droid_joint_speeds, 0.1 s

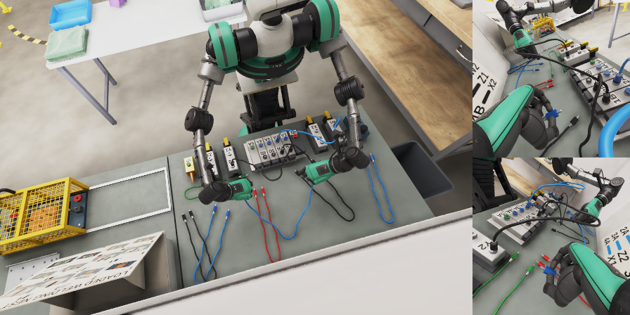R joints 59 34 -28 58 82 -107 -80, 529 -279 117, -12 -1 -99, -9 100 0, 2, tips 18 34 107, 18 58 109, 6 45 63, -10 43 56, -22 42 51. L joints 63 10 -42 57 80 -92 -47, 528 3 116, -29 -3 -96, -8 100 -1, 3, tips 17 -33 107, 19 -57 108, 7 -45 63, -10 -43 56, -22 -41 51. Torso joints 285. Base. Camera 832 -292 992, -46 3 -89, 25 96 -9

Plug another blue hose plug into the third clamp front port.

[0.06, 0.00, 0.01, 0.00, 0.01, -0.06, 0.04, 1.00, 0.000, 0.000, 0.000, 0.000, 0.000, 0.000, 0.000, 0.000, 0.000, 0.000, 0.000, 0.000, 0.000, 0.000, 0.000, 0.03, 0.01, 0.02, 0.03, 0.01, -0.04, 0.04, 1.00, 0.000, 0.000, 0.000, 0.000, 0.000, 0.000, 0.000, 0.000, 0.000, 0.000, 0.000, 0.000, 0.000, 0.000, 0.000, 0.000, 0.000, 0.000, 0.00]
